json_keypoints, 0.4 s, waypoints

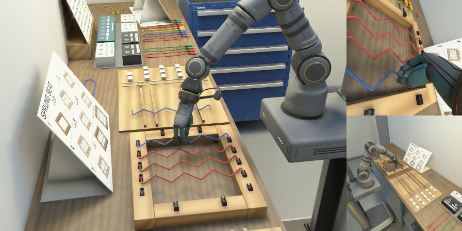R 484 102 50, -3 -9 -100, 66 75 -9, 2, tips 13 32 105, 20 46 105, 6 46 105. Base. Camera 636 1123 743, -10 -85 -51, -99 13 -2
{"arm": {"points": [487.2, 113.2, 169.6, 476.6, 94.0, 51.1, 490.8, 110.2, 49.2], "thumb": [12.7, 32.2, 104.6], "index": [20.0, 46.5, 104.7], "middle": [5.8, 46.5, 105.3]}, "base": [0.0, 0.0, 0.000]}

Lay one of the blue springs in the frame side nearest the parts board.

{"arm": {"points": [486.6, 112.9, 165.9, 476.4, 94.3, 47.3, 489.6, 109.2, 45.6], "thumb": [12.8, 35.3, 104.6], "index": [19.6, 45.0, 104.6], "middle": [5.6, 44.4, 104.8]}, "base": [0.2, 0.2, 0.000]}
